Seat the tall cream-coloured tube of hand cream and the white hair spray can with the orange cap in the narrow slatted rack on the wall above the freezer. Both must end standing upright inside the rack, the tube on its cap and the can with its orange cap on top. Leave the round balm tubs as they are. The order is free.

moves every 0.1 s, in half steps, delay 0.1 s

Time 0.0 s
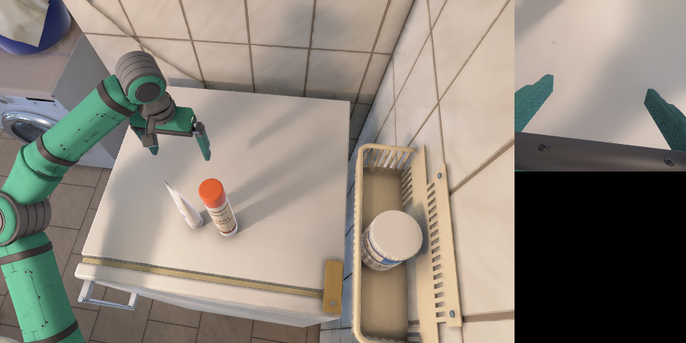C564 R441685354500600500401500515128e368654304

hold
R500502498500496500500
R499504494498492500500
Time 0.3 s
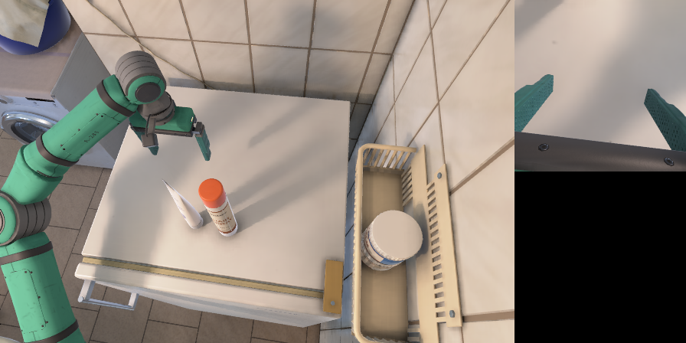C564 R441685354500600500401500514128e368654304

R499506488496484500500
R498510482494474499500
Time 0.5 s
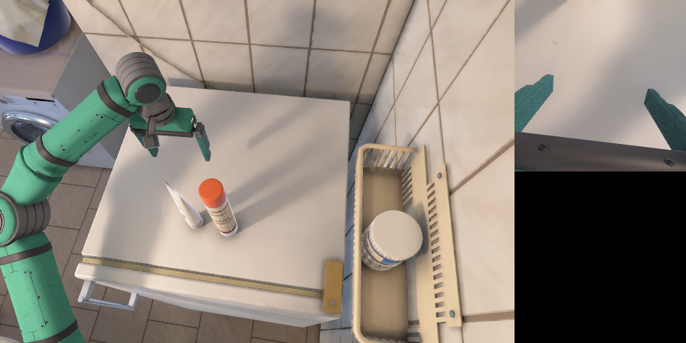C564 R441685352500600499400500508128e367654304

R496512477492468499500
R495512473490466499496
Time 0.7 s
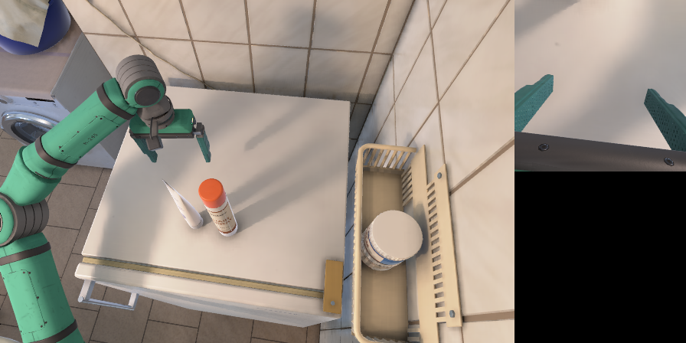C564 R441686351500600497400500500128e367654304

R497510470490466499500e483494490
R497508470490466499500
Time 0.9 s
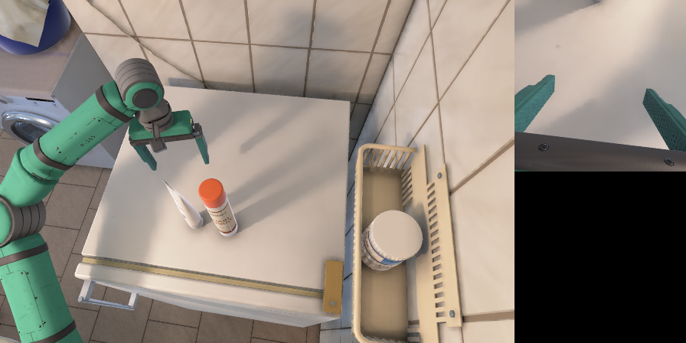C564 R440688348501600493401500487124e365654304

R495504467488466497500
R495502467486466495500
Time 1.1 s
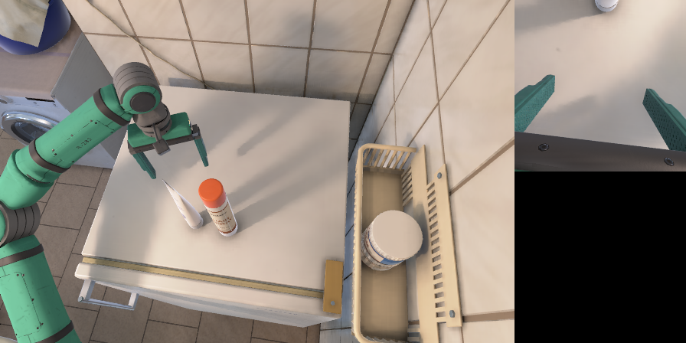C564 R440689343503599489404500471124e362653302

R496498465486466495500
R498496466485466492496
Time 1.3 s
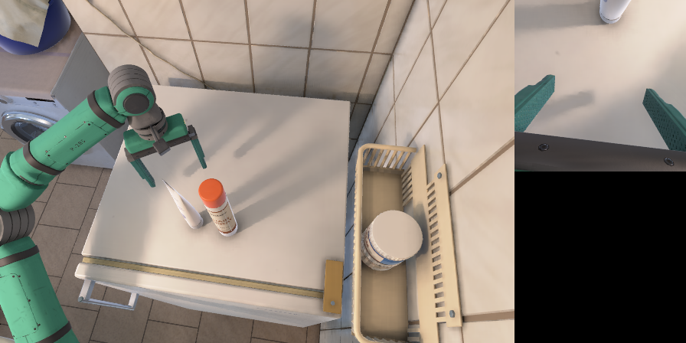C564 R439689340507599485409500458124e359654301

R496494463485468490500
R496490463485468490495e462498478
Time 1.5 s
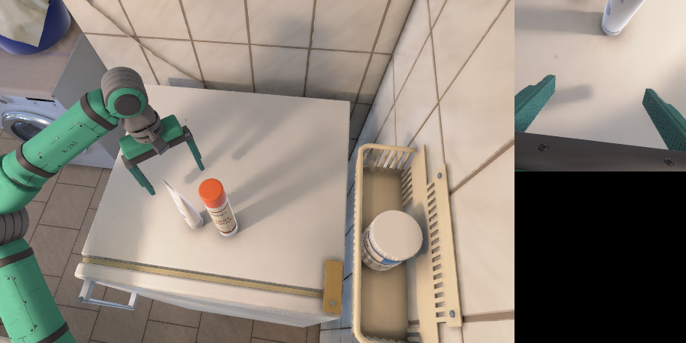C564 R439688336512597481415500447120e355654299

R494486463485468488500e460496474
R496484463483470486500e457500473
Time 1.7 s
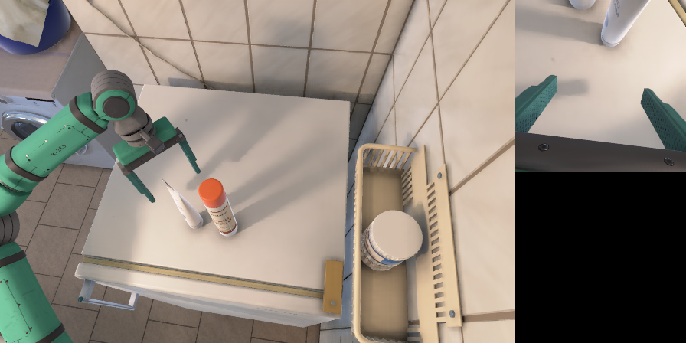C564 R438687332518596478422500437118e350653296

R494480463483470486500e454514479
R496476463486470484497e453532485
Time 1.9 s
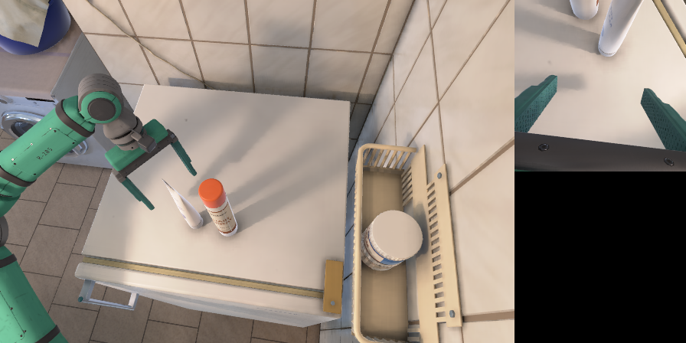C564 R437684328526593474430500429118e345654294

R494474463486470482507e450534483
R494472463486470482500e448532479
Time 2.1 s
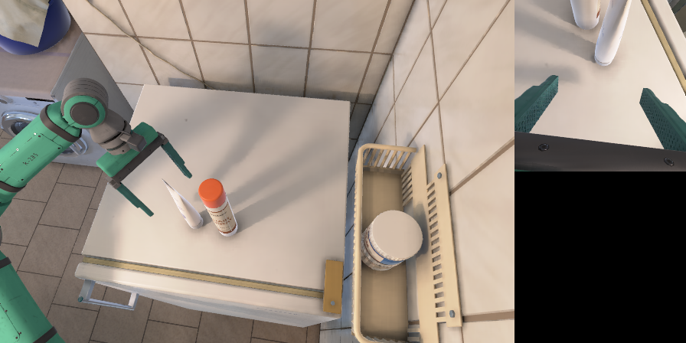C564 R437682324535590473439500421115e340658292

R494468465488472483500e450540481
R493468467488472481496e452550483
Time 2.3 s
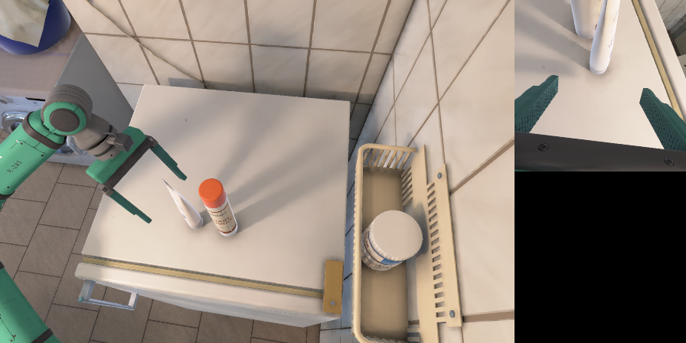C564 R436678320543586474448500415115e334662289

R493466467488472479500e450544475
R493464469490472479496e448528462
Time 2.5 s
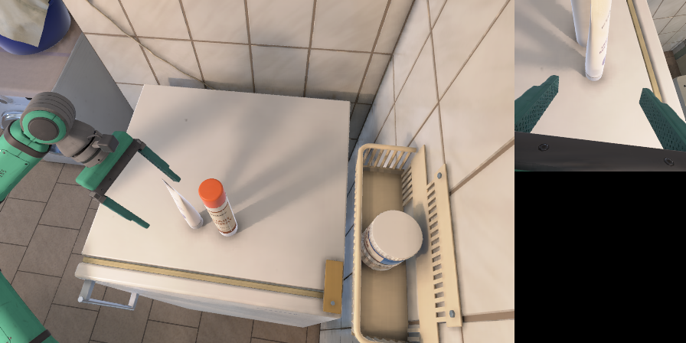C564 R435675316553581476458500409111e329667287

R495464471492472479500
R495464473492472479500
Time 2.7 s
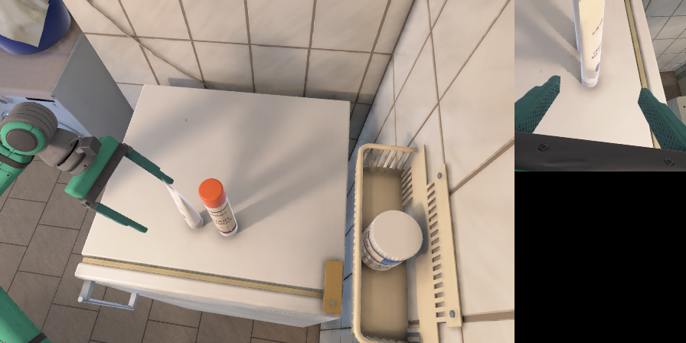C564 R434671313561577480468500405110e323668282

R497464476494470477500
R496464477496470477500
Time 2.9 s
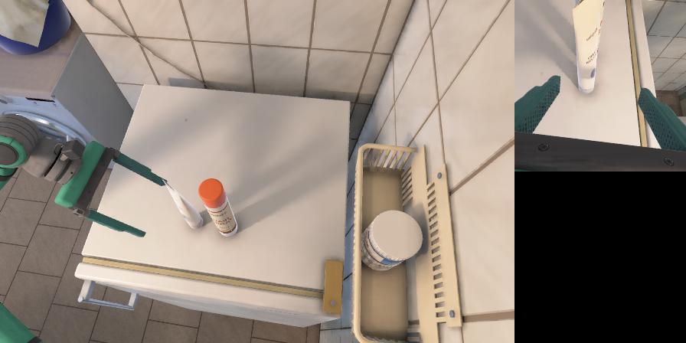C564 R434668311567573483476500403110e320669279

R496464479496472477500
R496466483498472478500
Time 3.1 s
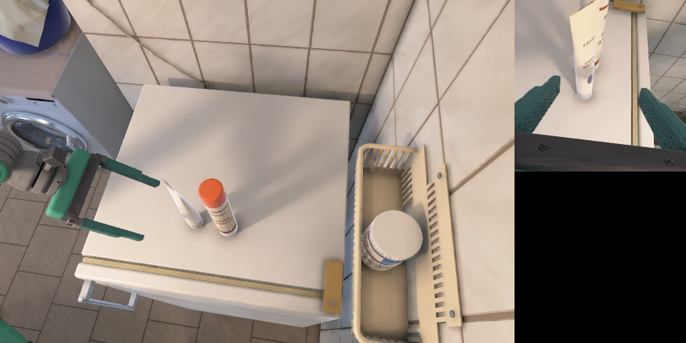C564 R433664309574567491487500401110e315671273

R497470486500470478500
R499472488500470478500
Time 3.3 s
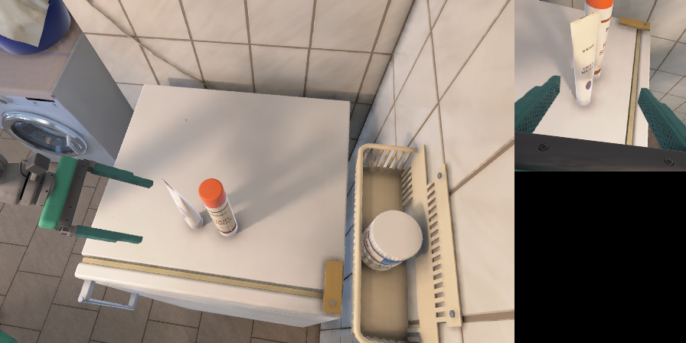C564 R433660307581559502502500400110e308673263

R499476492500470478500e465508430
R498478496502470478500e467504426
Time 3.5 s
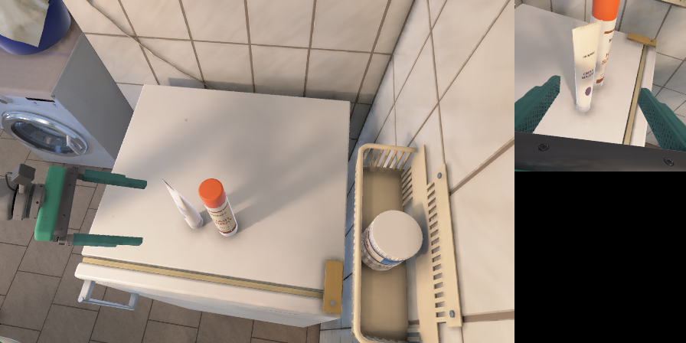C564 R433657306585552511513500401110e304674255

R500482498504472480500
R502488498506474483500
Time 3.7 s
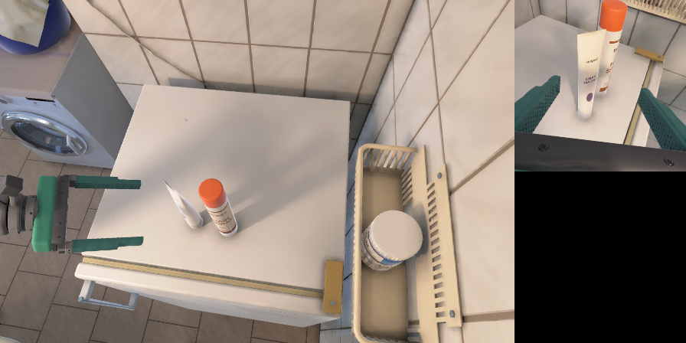C564 R433655305586547519521500402110e302674251

R502492500505478486500e484492438
R502494502503484490500e491484447
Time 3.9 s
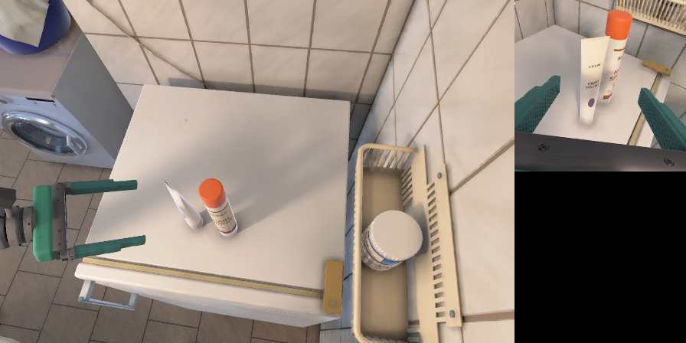C564 R433654305587540530532500405110e299673241

R502498504503492494500e496486465
hold
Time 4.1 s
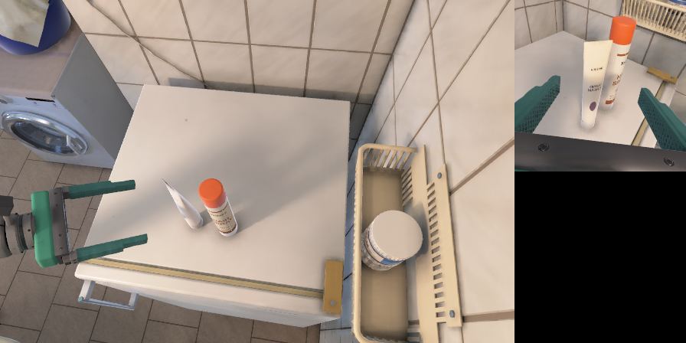C564 R433654306586538533536500407110e298671237

R500500500500500498500
hold
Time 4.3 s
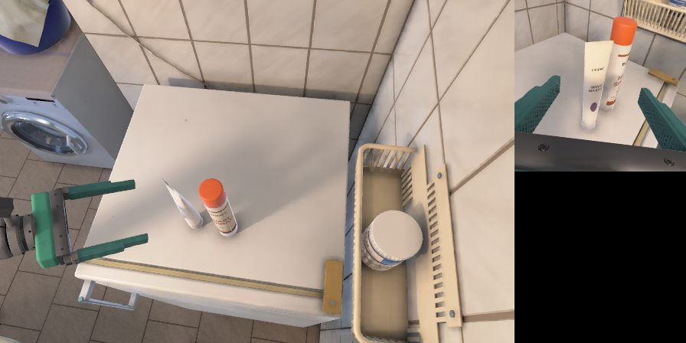C564 R433654306587537533536500407110e298671236

R500500500500500500497
R506504505
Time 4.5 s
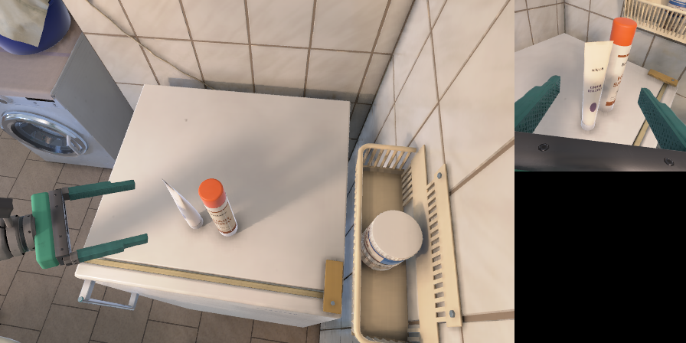C564 R433654306587537533536500407107e298671236

R513512507500500500489
R527526515e507482509
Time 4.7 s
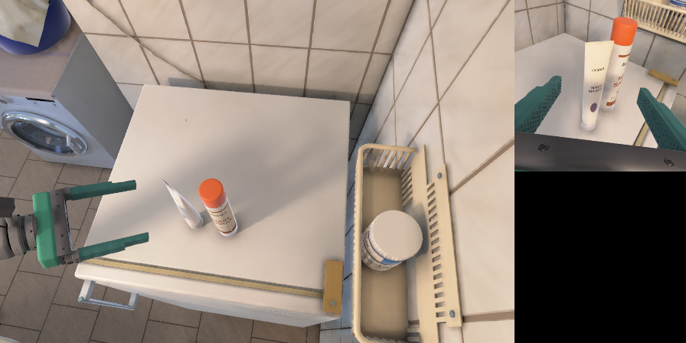C564 R434654306587537533536500407096e298671236

R540538522500500500489e513470513
R551542529e520460522
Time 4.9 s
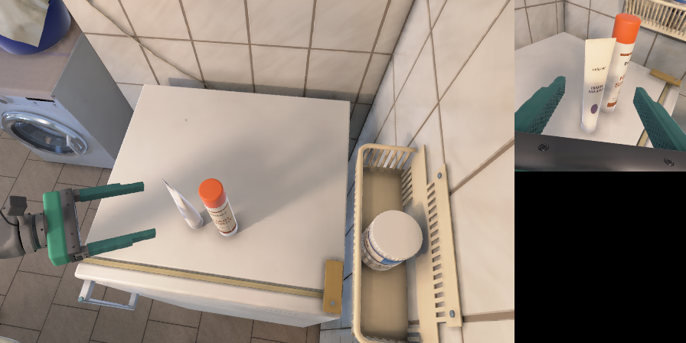C564 R439659309587537533536500407085e300668238

R559542532500500500493e527448527
R557534530e532444525
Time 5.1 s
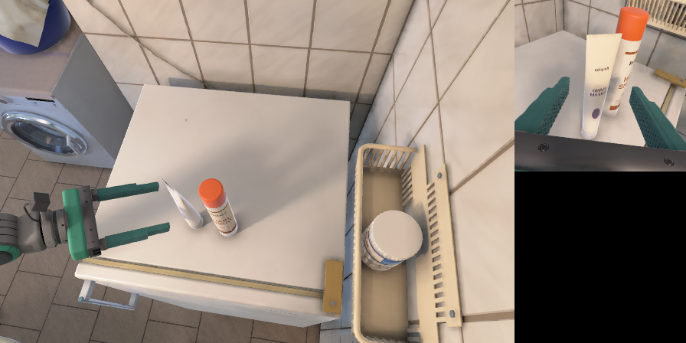C564 R445664312587538533535500406078e303662241

R550522525500498500496e530448521
R536510518e527456515
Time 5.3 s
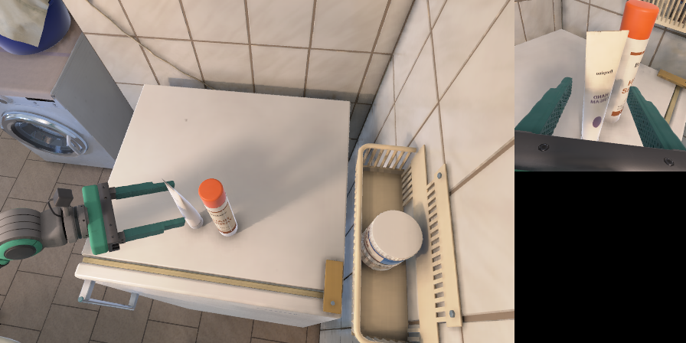C564 R450666314587538533535500406074e305659243

R529504513e523464510
R517500508e516476506
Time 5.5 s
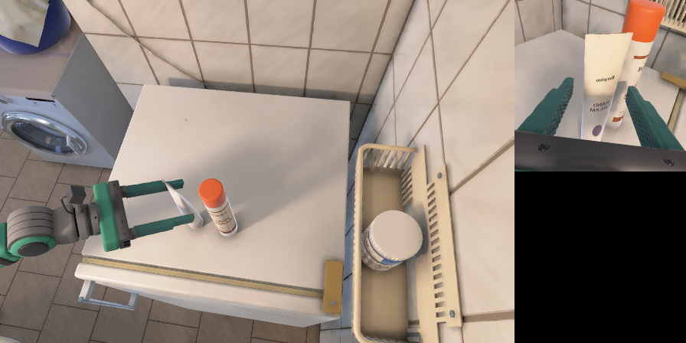C564 R454667316587538533536500407074e309653246

R508500503
R502500500
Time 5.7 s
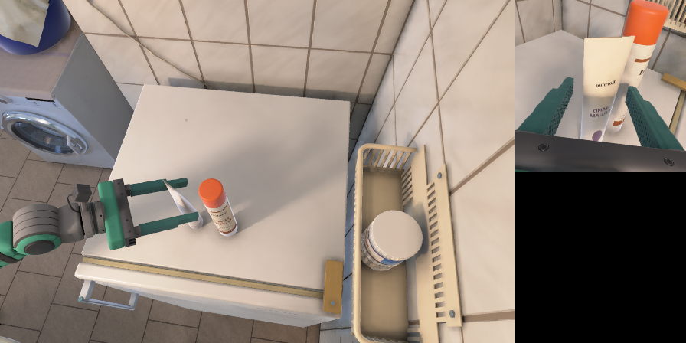C564 R455667316586538533536500407074e309652246

R500500500500500500460
R500500500500500500460
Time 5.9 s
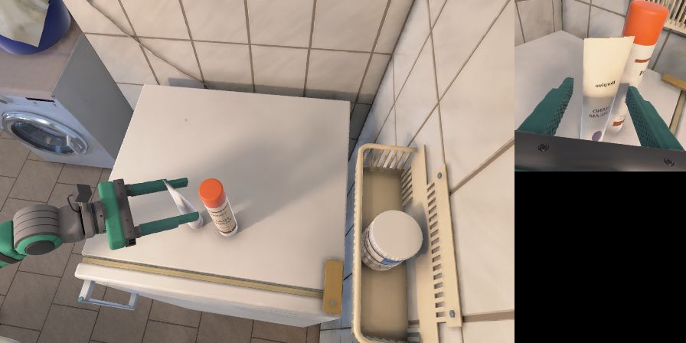C564 R455667316586538533536500407074e309652246

R500500502500500500460
R500500500500500500460
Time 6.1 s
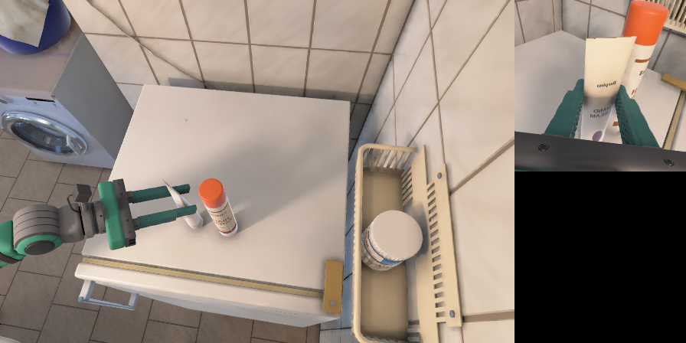C564 R455667316586538533536500407041e309652246

R500500500
hold
hold
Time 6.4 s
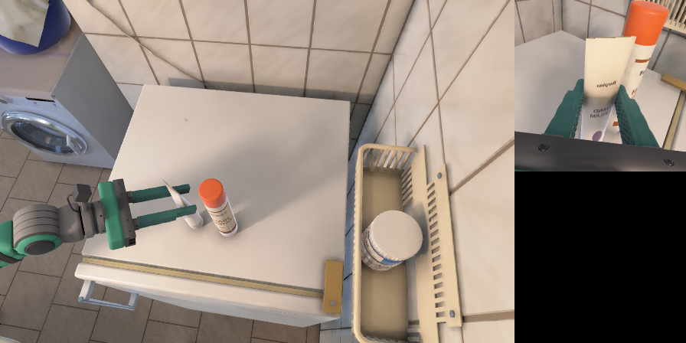C564 R455667316586538533536500407040e309652246

R502484500
R502466502
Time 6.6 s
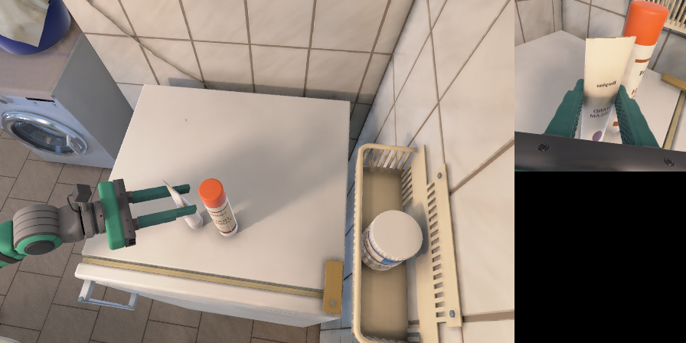C564 R455666316586538533536500407040e310652246

R503442508500504500500
R504424519500510500500
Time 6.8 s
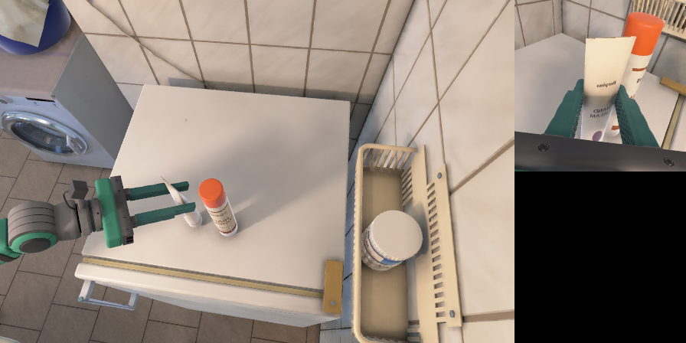C564 R456660317587538532535500406040e310651248

R513414531500512500500e525506567
R524412545502514498500e538498576
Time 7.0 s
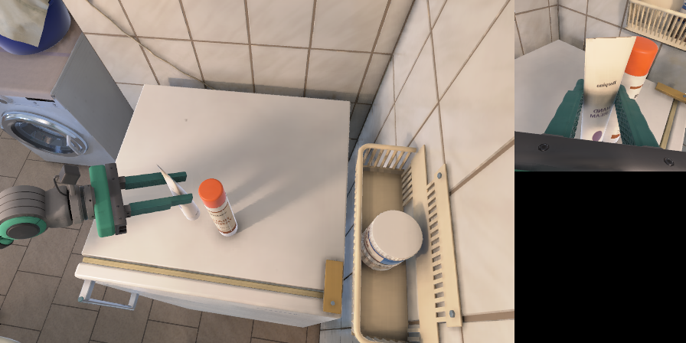C564 R456653319588538529532500405040e311652251

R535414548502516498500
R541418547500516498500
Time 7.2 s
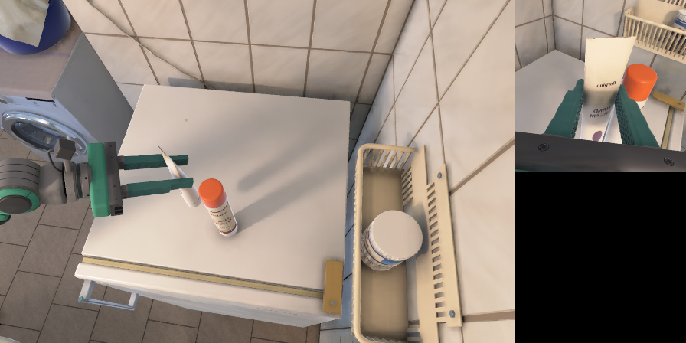C564 R460641325590538523524500403040e319652265

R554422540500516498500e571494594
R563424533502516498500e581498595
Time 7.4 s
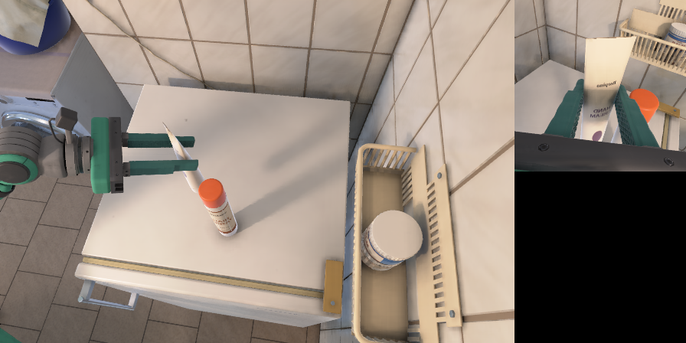C564 R466633329591538517518500402040e327651275

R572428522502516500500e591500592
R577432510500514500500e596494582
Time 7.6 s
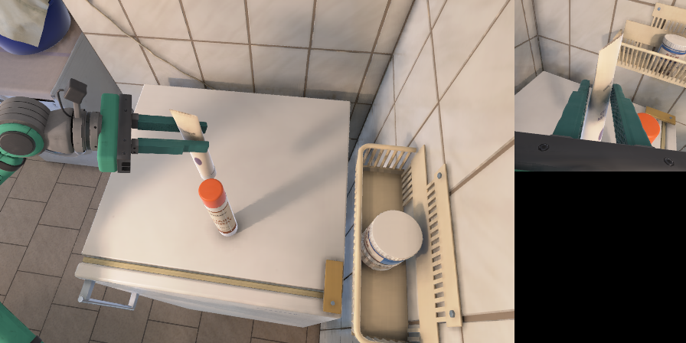C564 R474625332592538511511500401002e337651285

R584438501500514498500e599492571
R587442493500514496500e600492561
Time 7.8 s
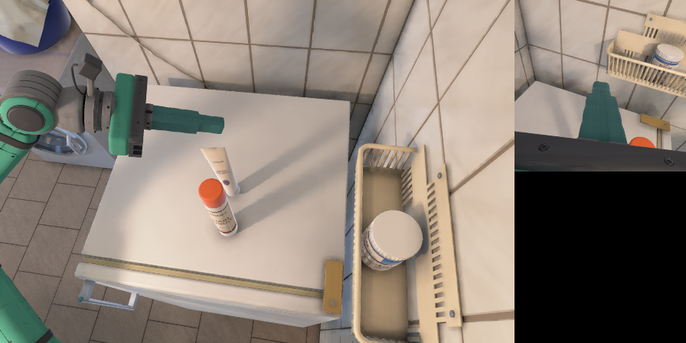C564 R480620332592539507507500400000e343650289

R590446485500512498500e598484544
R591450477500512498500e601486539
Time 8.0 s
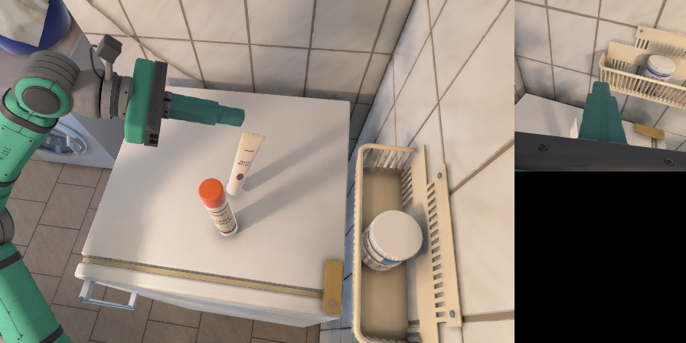C564 R492612330592538500501500400000e360648298

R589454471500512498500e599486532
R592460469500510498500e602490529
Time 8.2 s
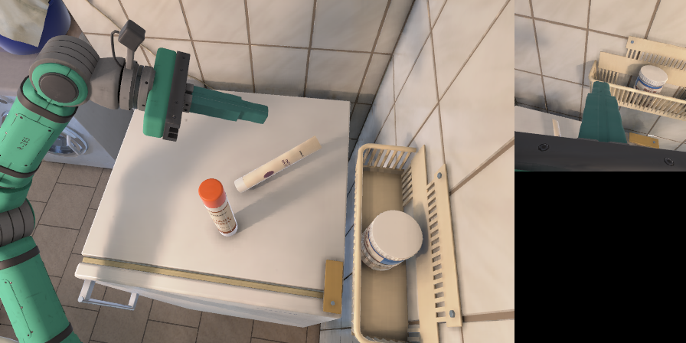C564 R502607327592538495495499400000e371646301

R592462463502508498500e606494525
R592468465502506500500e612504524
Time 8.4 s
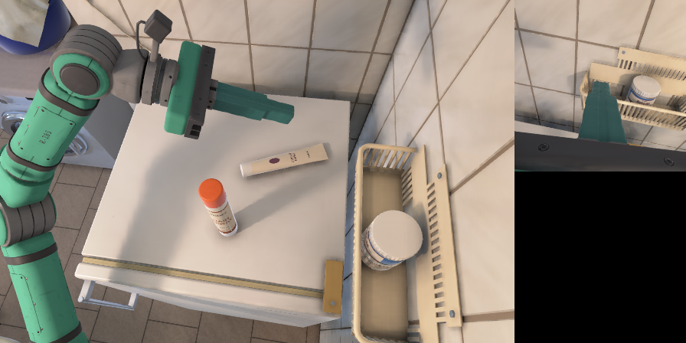C564 R512603323592538492492500400000e383646304

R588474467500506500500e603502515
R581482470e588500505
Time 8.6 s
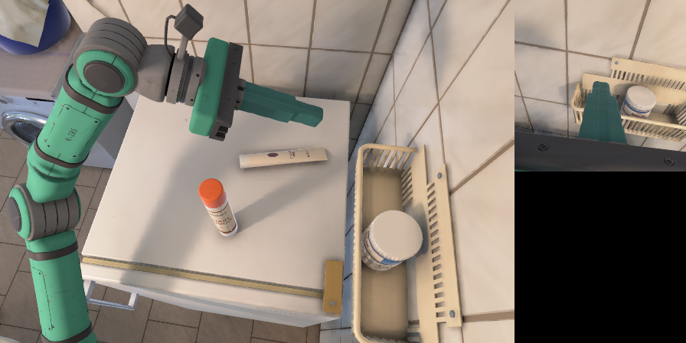C564 R519601320592538491490500401000e390646305

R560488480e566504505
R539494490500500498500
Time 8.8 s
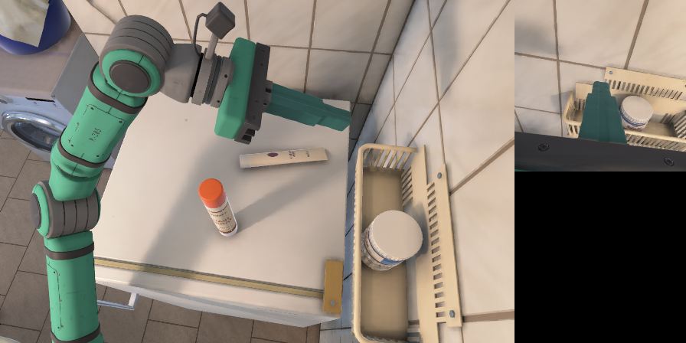C564 R528599316592538489489500401000e400646305

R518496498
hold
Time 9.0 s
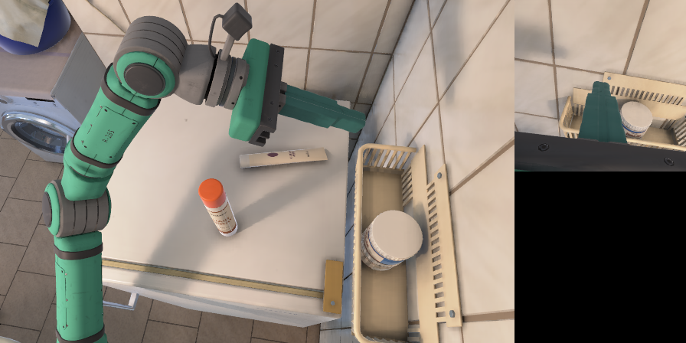C564 R531599316592538489489500401000e406646305

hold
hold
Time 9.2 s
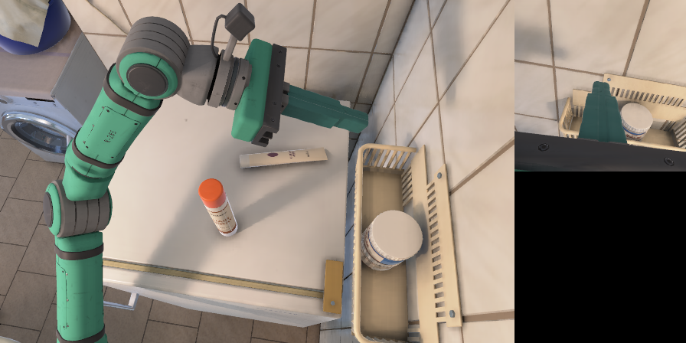C564 R531599316592537490489500401000e406646305

R487504491500500498514
R472510483501500494518e451516509
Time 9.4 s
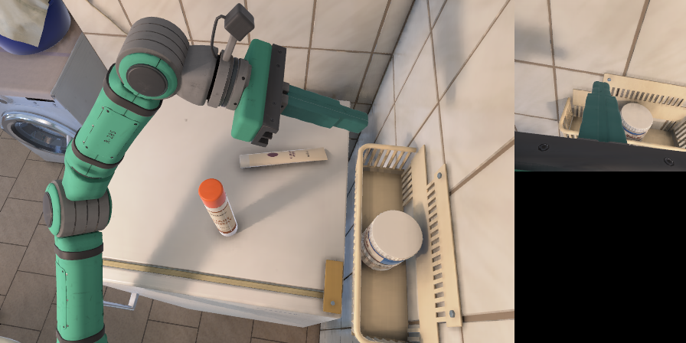C564 R531599315592537490489500401000e405646305

R448514475499500490500e401508500
R431522467499500490514e367502488
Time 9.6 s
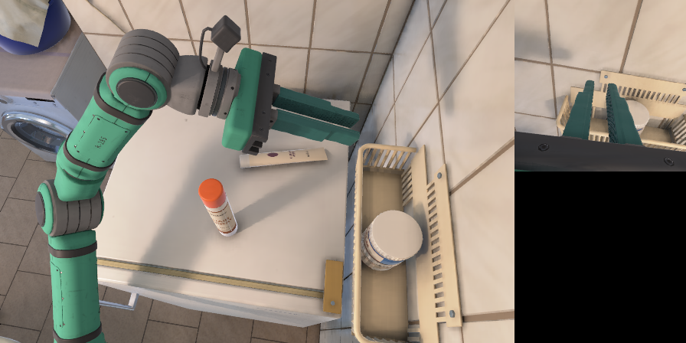C564 R526601312594534490489500401018e394648306

R413526463499500488500e357508479
R409532464497502488514e366524478
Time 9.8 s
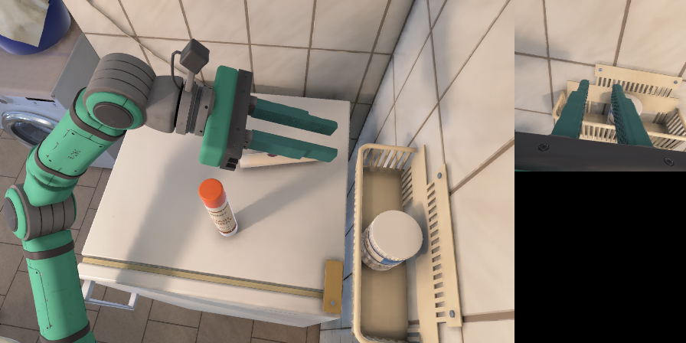C564 R519602309595531491490501401032e386648305

R403532470497502490500e377538479
R404534474499502492514e391548481
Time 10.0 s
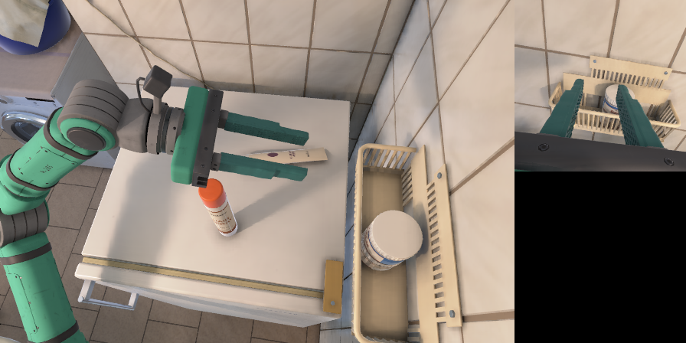C564 R506607305596525490490500401046e364652302

R404536480499502492500e401560484
R403540484499502494514
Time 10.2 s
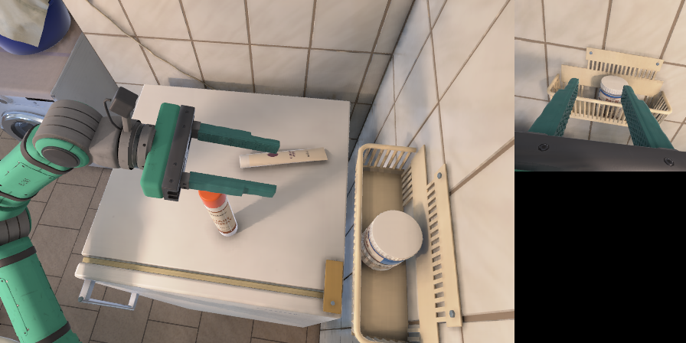C564 R496611303597522490490500400060e353658300

R403542490499502494500
R406546494498502496516
